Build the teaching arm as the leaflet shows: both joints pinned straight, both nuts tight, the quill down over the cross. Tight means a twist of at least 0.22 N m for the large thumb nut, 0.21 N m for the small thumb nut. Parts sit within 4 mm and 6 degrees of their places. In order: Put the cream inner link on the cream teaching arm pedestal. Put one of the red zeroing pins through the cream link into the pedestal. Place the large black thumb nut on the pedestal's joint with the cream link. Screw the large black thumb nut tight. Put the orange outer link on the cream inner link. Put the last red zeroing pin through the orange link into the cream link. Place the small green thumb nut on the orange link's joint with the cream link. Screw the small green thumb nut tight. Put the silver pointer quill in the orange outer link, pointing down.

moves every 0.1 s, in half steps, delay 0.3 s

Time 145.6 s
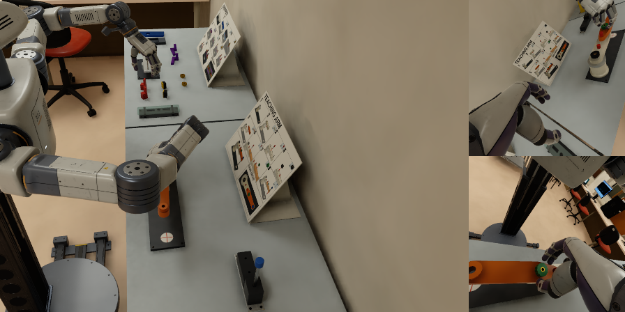C541 R453735495500600501402500521036t515521624i524572625m506572625r490540566l478539560e455669419 L427703604500600500409500540065t515493625i524413626m507413626r490459566l478461560e325671624

R500502500499402496500
R500500500497444497500
R501500498498482499500
hold
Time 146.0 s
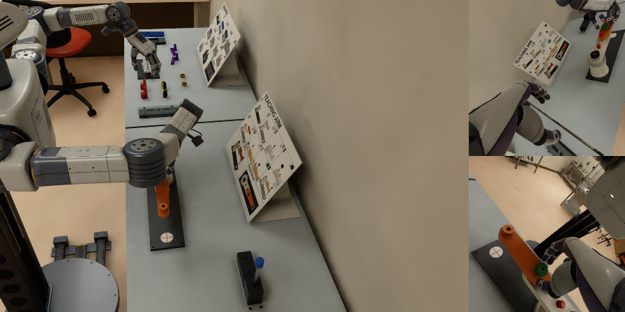C541 R453734495499600501419500441036t515521624i524572625m506572625r490540566l478539560e455668437 L427703604500600500409500540065t515493625i524413626m507413626r490459566l478461560e325671624

R502502499
R500502500499500498500
Rt500502500m500498500
R500504500t500505500i500497500m500496500
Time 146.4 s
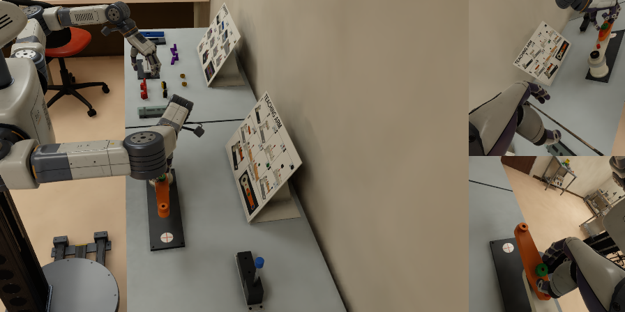C541 R453734495500600501436500423036t515521624i524572625m506572625r490540566l478539560e455667441 L426703604500600500409500540065t515493625i524413626m507413626r490459566l478461560e325670624

R500510500m500496500
R500512500t500504500i500497500m500496500
Rt500504500i500497500m500496500
Rt500504500i500497500m500496500
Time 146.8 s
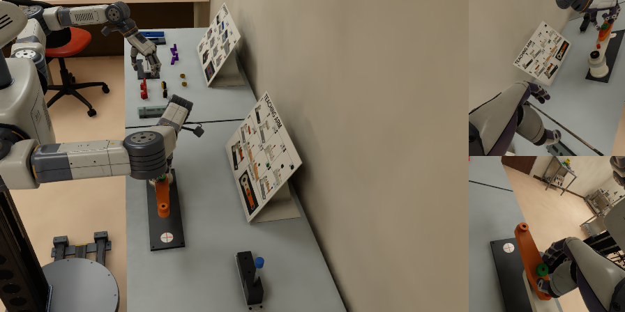C541 R453735495500600500436500423035t515522624i524572625m506571625r490540566l478539560e455667441 L426703604500600500409500540065t515493625i524413626m507413626r490459566l478461560e325670624

Rt500504500i500497500m500496500e499494498
R499500498t500499500i500497500m500501500
Rt500501500i500501501m500499500
R500502500500532500500t501508498i500499500m500496499r500500499l501500499
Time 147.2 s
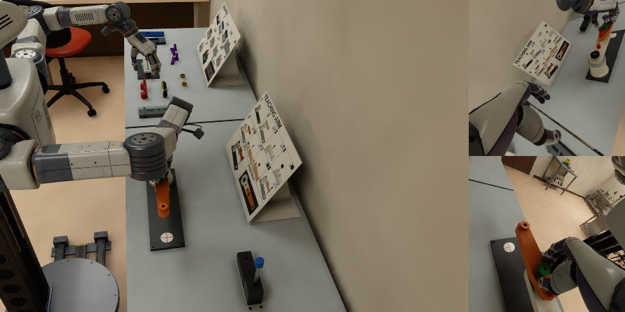C541 R453736495500600500436500423024t515528624i524567625m506566625r490540566l478539560e455668441 L426703604500600500409500540065t515493625i524413626m507413626r490459566l478461560e325670624

R501500502500578500500t501514497i499496499m500493498r500500497l501500497e503512460
R500500500500604500500t501514496i499494498e503508439 Le502506499
R499500498500612500500t502515496i499493498m499493497r500500497l501500497
R499500498502612501500t503516495i499493498r500500497e495502412
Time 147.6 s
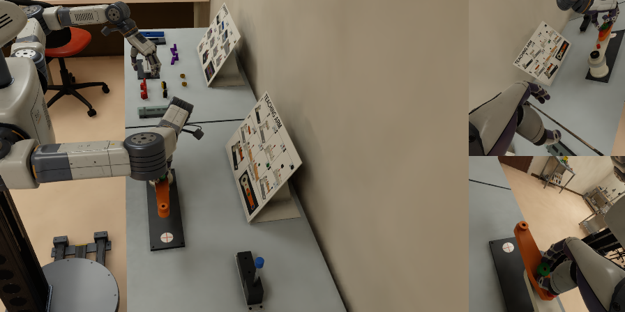C541 R453736495501600500434501425024t515527625i524567626m506565625r490540566l478539559e455669440 L426703604500600500409500540065t515493625i524413626m507413626r490459566l478461560e325670624

R500500500502612501500l501501498 Le500498500
R498500501500612500500r500500497l500501498
R498500499500612500500l500500498
R498500499502612499500r500501497l500500498
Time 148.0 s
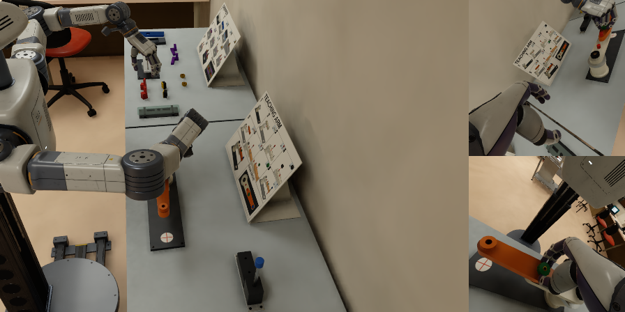C541 R453737495501600500400501501020t514529624i524566625m506563625r490540562l479539556e455670425 L427703604500600500409500540065t515493625i524413626m507413626r490459566l478461560e325672624

R498500501502612499500e469460422
R498498501502596499500
R499500502502572499500r500501499l500501499
R499500504502560499500e488432501
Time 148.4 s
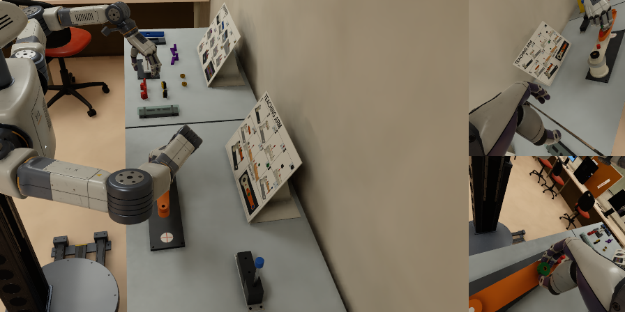C541 R453737495501600498434502575020t514530624i524566625m506563625r490540559l479540553e451667405 L427703604500600500409500540065t515493625i524413626m507413626r490459566l478461560e325671624

R499500504502556499500e487396533
R499500504501546498500r500501499l500501499
R501498502499536498500e485412554
R499498502500528500500
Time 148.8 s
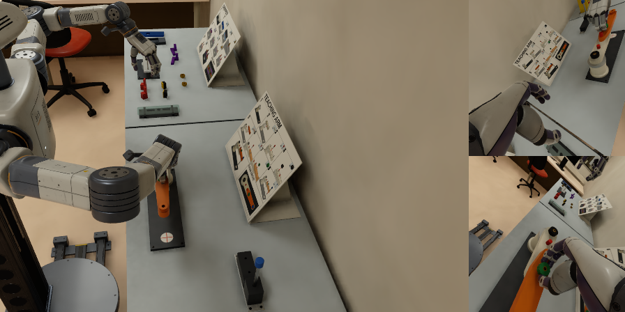C541 R453737495500600499488501599020t514529624i524565625m506563624r490541557l478541552e447654399 L426703604500600500409500540065t515493625i524413626m507413626r490459566l478461560e325671624

R499500502500526500500
R499500502500526500500
R499500502500526500500
R499500502499526498500
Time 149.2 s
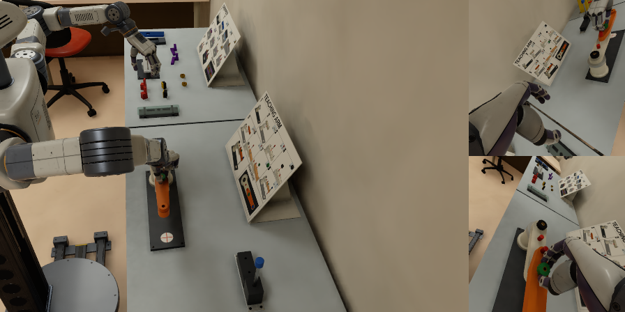C541 R453737496500600499518501598020t514529624i523565625m506562624r490542556l478542551e444636408 L426703604500600500409500540065t515493625i524413626m507413626r490459566l478461560e325671624

R499500504499528498500
R499500502499544498500
R501500502499572498500e518552505
R501500502499594498500
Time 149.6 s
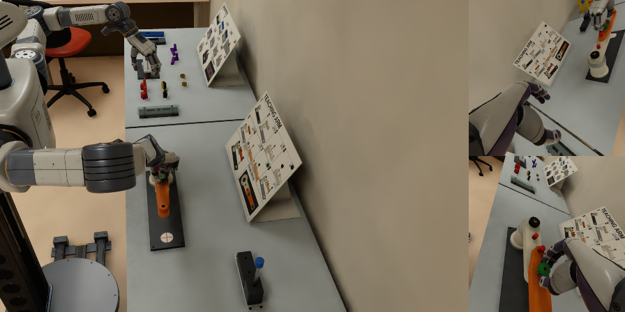C541 R453737495499600499537501593020t514529624i523565625m506563624r490542556l478542551e445644403 L426703604500600500409500540065t515493625i524413626m507413626r490459566l478461560e325671624

R499500504499606498500e532530576
R499500504499612498500
R499500502499614498500e529520606
R501500502499612498500
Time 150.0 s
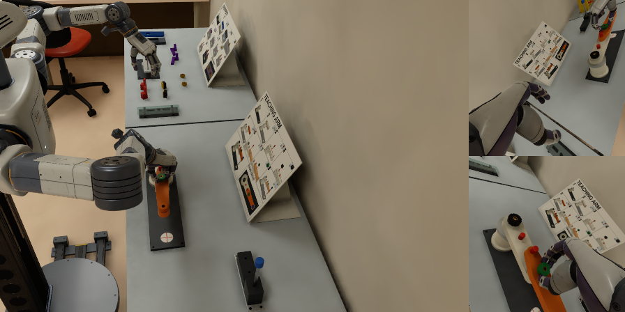C541 R454737495499600499577501564020t514529624i524565625m506563624r490542556l478542551e449654404 L426703604500600500409500540065t515493625i524413626m507413626r490459566l478461560e325671624

R501500504498612499500e513530602
R499500502498596499500
R499500502498552499500
R501500502
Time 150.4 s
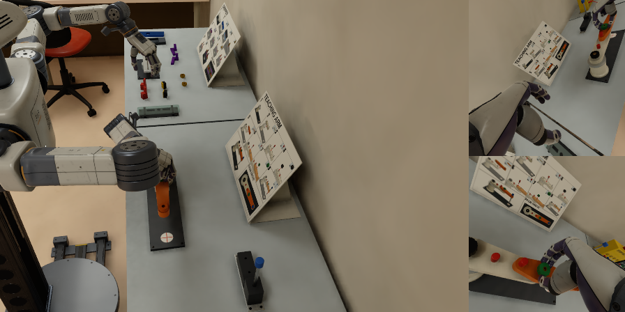C541 R454737495499600501599501487020t514529624i523565625m506563624r490542556l478542551e454659424 L426703604500600500409500540065t515493625i524413626m507413626r490459566l478461560e325670624

hold
hold
R502498501t503510498i499496499m500496499
Rt500502500i500499500m500499500
